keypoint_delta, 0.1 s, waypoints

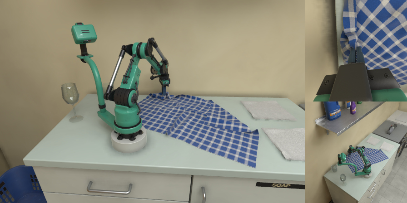R 59 435 1005, 1 99 15, 26 14 -96, 3. Camera 484, -1 44 90, 100 2 0

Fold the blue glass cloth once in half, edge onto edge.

R501520487500503490505501482
